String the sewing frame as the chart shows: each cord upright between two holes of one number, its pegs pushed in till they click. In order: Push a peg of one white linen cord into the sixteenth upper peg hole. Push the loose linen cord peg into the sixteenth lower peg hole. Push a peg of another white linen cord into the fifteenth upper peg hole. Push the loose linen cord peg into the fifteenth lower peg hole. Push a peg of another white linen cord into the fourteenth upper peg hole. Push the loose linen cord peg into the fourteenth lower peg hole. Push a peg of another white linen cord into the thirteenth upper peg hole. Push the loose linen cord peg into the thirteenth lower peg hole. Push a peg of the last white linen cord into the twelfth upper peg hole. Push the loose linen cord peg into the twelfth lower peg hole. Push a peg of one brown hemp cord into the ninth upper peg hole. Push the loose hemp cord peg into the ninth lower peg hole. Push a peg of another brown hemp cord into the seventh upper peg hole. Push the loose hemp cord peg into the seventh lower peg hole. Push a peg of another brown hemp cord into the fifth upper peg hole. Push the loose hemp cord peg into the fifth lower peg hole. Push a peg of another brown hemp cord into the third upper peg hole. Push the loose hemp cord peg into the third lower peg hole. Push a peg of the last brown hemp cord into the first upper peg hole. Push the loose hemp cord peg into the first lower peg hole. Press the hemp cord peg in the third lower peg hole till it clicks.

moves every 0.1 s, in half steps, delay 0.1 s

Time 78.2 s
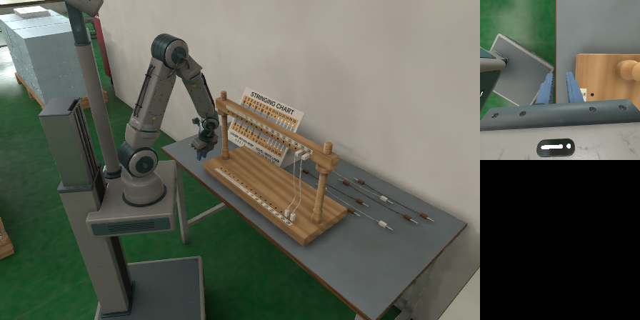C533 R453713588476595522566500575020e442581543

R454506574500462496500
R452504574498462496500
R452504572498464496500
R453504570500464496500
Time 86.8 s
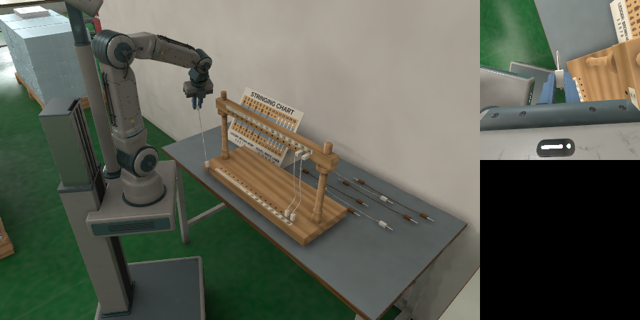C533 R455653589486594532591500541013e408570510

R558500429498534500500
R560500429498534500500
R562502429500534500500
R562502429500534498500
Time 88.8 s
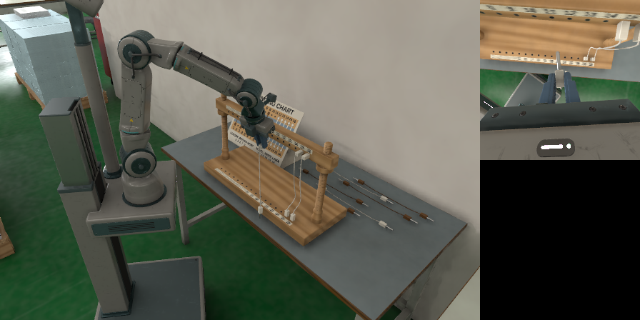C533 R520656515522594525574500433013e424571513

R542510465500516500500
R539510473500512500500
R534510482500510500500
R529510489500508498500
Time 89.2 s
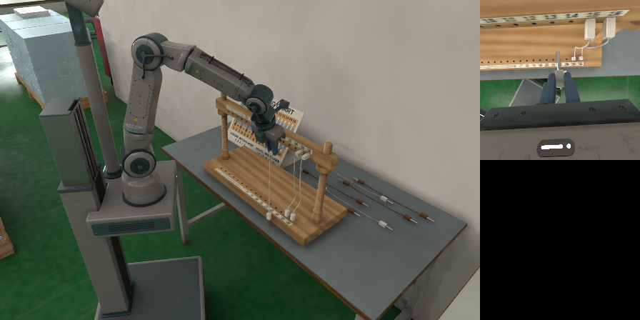C533 R529658509525594523567501426013e433573516

R526508495
R520508498500502500500
R518506502500502500500
R517504504
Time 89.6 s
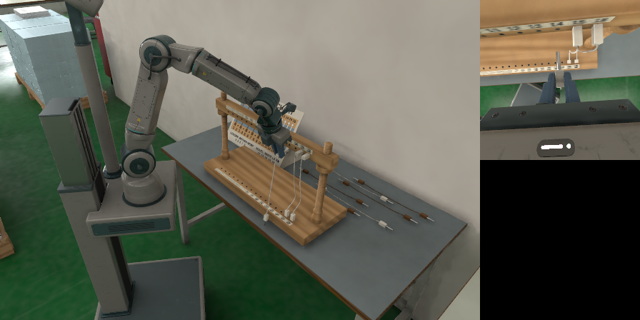C533 R535660508526594522564500423013e440575517

R513502507
R509500507
R507500507
R505500506
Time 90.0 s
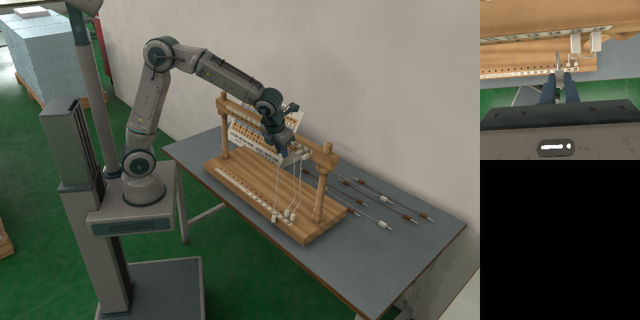C533 R537661509526594522564500423013e441575518

R504500504
hold
hold
hold
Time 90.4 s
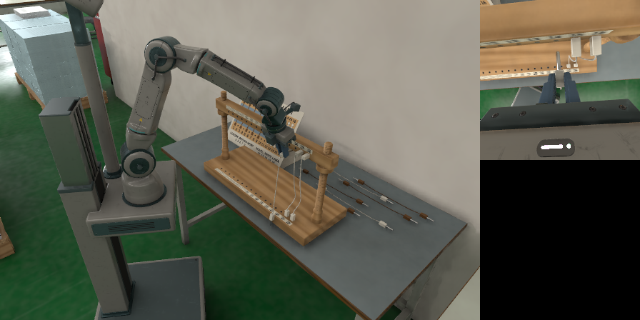C533 R538661510526594522564500423013e442576518

hold
hold
hold
hold
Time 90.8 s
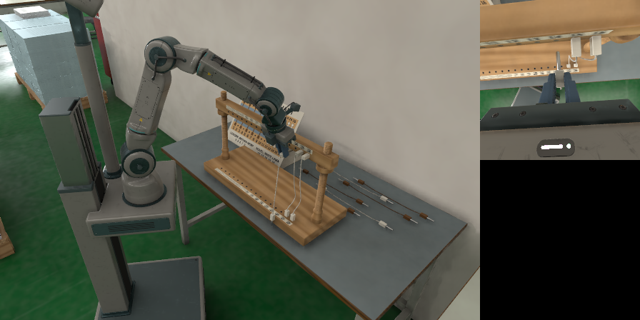C533 R538661510526594522564500423013e442576518

hold
hold
hold
hold
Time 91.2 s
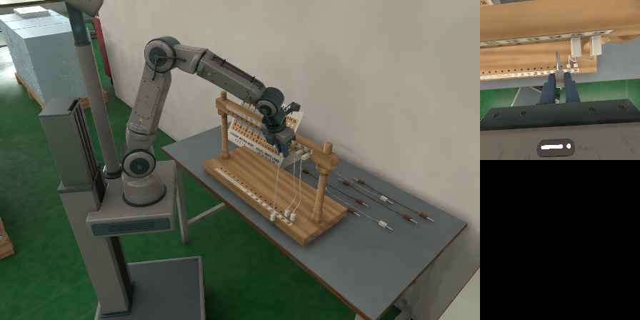C533 R537661510526594522564500423013e442576518

hold
R502500502
R505502506
R507502509
R507500509
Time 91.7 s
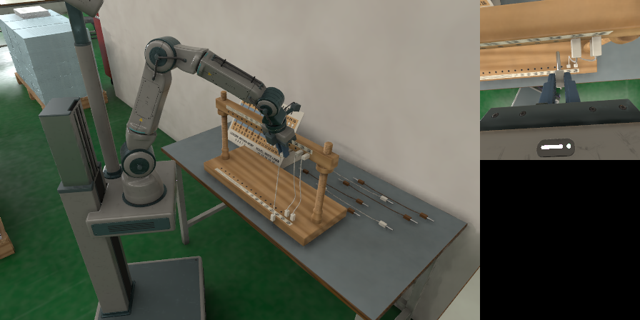C533 R538661510526594522564500423013e443576519

R507498507
R509498505
R509500507
R507500505
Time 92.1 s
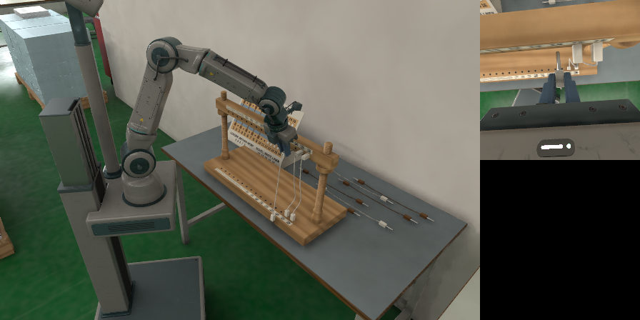C533 R540661512526594522564500423013e444577519

R507500505
R504500504
R505500506e505502511
R507500505e505502511
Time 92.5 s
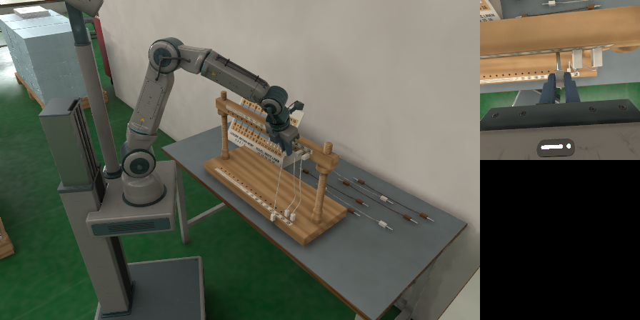C533 R541661513526594522564500423013e445577520

R509500507
R509500505
R509500505
R509500507
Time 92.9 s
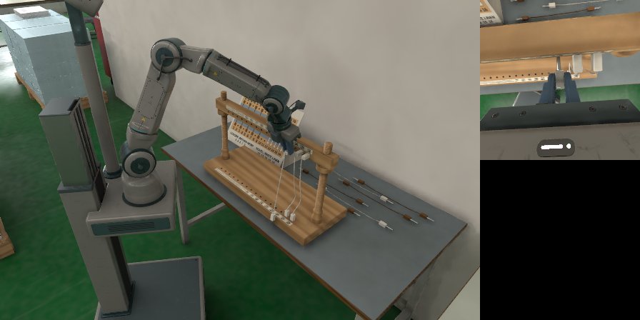C533 R543661514526594522564500423013e446578521

R511500509498502500500
R511500509
R511500509
R511500507
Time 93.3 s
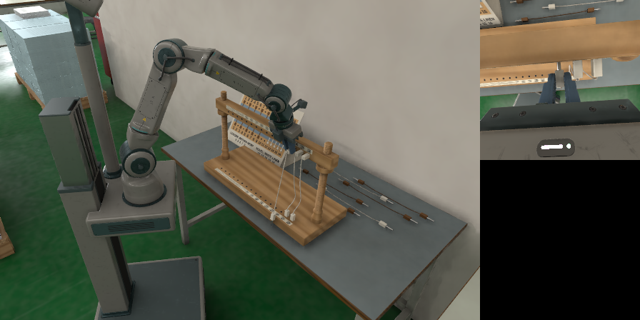C533 R544660515526594521564500423013e447578522

R513500509
R513502511502500498500
R513502511
R513500509
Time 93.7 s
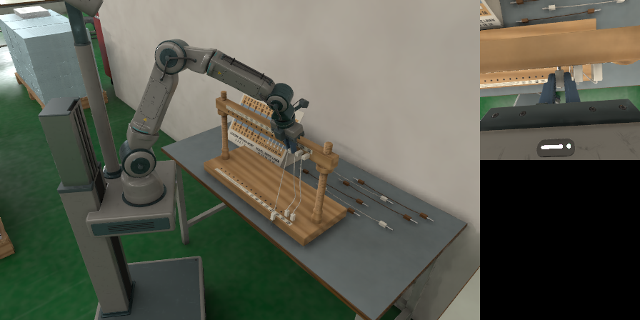C533 R545660517526594521564500423013e449579523

R511500509
hold
R504500504
R502500502
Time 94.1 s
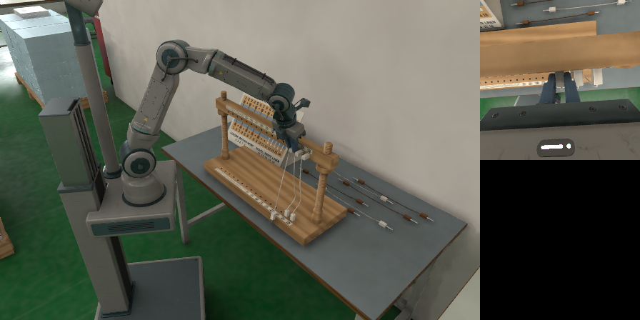C533 R546661517526594521564500423013e449579523

R500500500
R496500498
R496500496
hold
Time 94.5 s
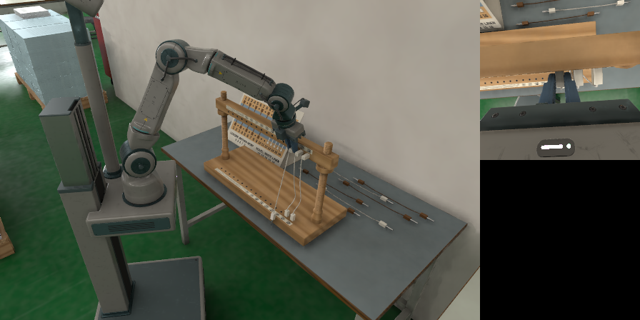C533 R546661517527594522564500423013e449579523

hold
R498500500500500500514
R498498500500500500507
R498496500
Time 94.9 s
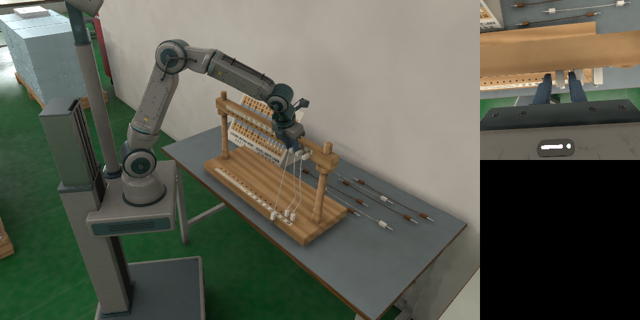C533 R546660518527594522564500423023e448579523

R498494496
R491492493
R487492487
R478496480502500498500
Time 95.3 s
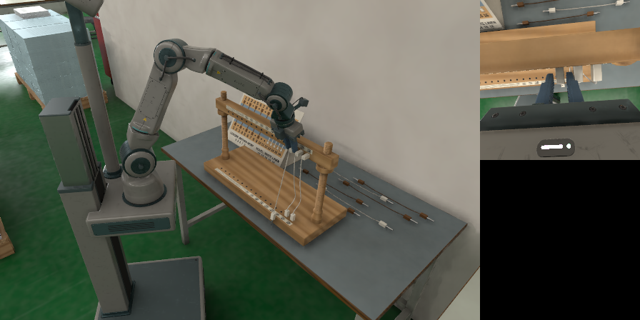C533 R544659516527594522564500423020e447578522

R469502473504500496500
R460512466505500493500
R458520464507500491500
R458532464509500489500
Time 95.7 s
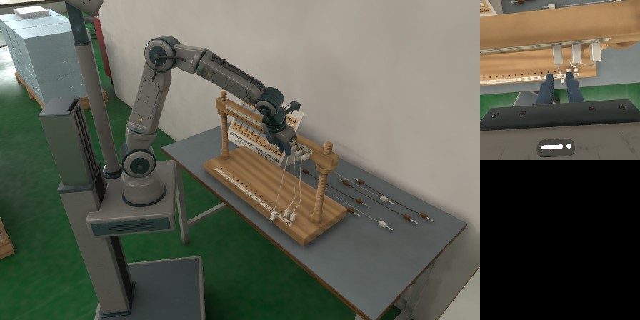C533 R537661509531592525564499423020e440575518

R460540466511500489500
R465550472513500487500
R469558477512500485500
R476564481512500485500
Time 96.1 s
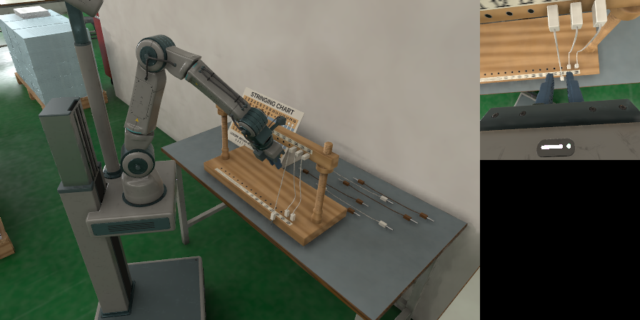C533 R530672503540585533564500423020e438574513

R480564484512500485500
R484566486512500485500
R487568487514500482500
R489570489514500482500
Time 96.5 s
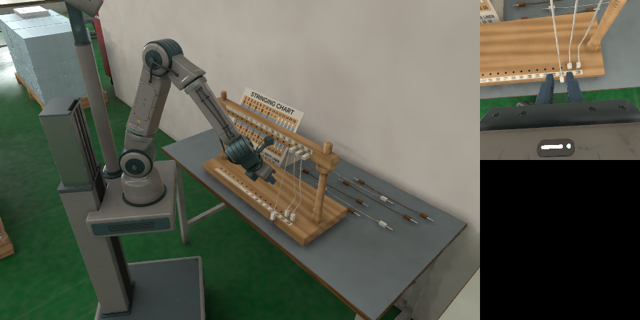C533 R526685501550577541563500423020e445577509

R491570489512500485500
R489570491512500485500
R489570491512500485500
R493572493512500485500
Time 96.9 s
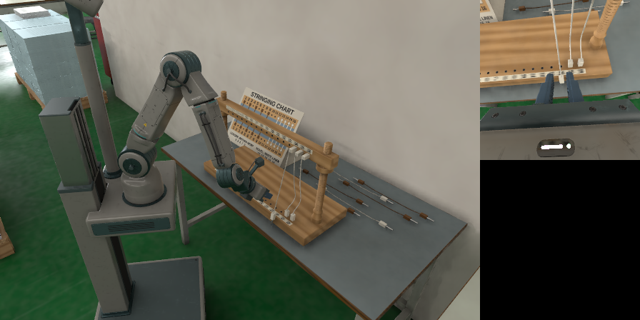C533 R524698499557568547563500423020e456582504

R498572498510498485500e581564467
R504570504511498487500e577572469
R509568507511500487500
R511562509509500489500
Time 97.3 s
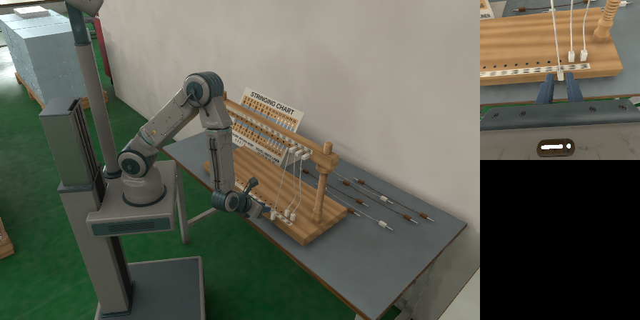C533 R524715499564556553564500423020e476599495

R511554511507500491500
R507538511505500493500
R505522508
R502510504502500498500
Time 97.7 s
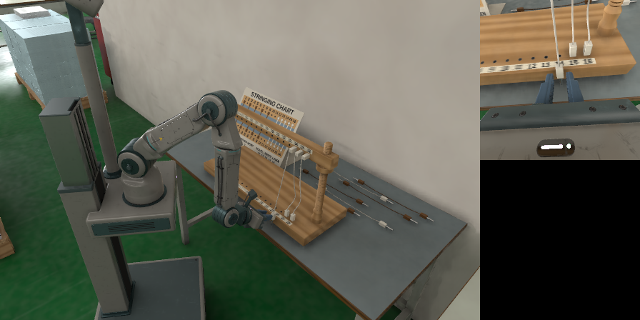C533 R526724501566551555564500423020e483609492

hold
hold
hold
R500500500500500500504
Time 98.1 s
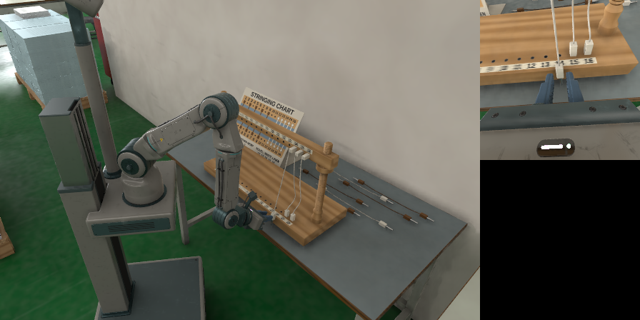C533 R526724501567550555564500423020e484610491

R502502502
R507506507
R511510511
R514512515
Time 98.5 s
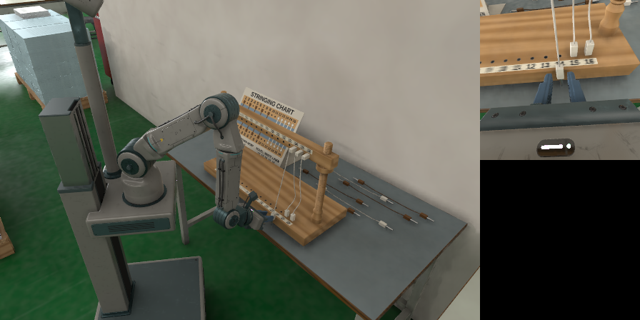C533 R528725502567550555564500423024e485611492

R516510514500500498500
R516508514
R513508513
R509506509
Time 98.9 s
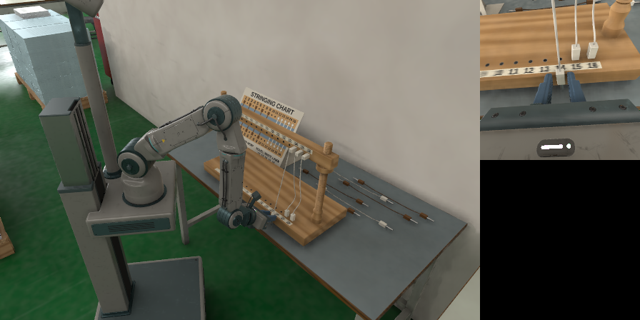C533 R531727505567550555564499423024e487613493

R506504503
hold
hold
hold
R500498500500500498476
